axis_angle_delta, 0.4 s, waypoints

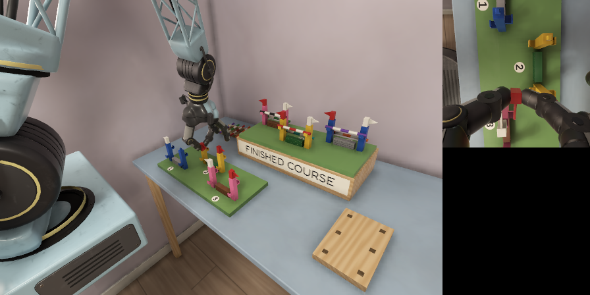R 518 154 168, 5 23 -97, 100 -9 3, 8, tips 0 -17 175, 30 94 176, 0 14 177, -30 94 176. Base. Camera 114 -432 544, 56 66 -50, 72 -69 -12

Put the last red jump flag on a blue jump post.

position: -1.6 9.8 -0.1; rotation: -0.02 -0.15 0.99 4.1; gripper: 0.0; thumb: 0.0 1.5 -0.7; index: 0.0 0.0 0.0; middle: 0.0 -2.6 -1.3; ring: 0.0 0.0 0.0
base: 0.0 0.0 0.0
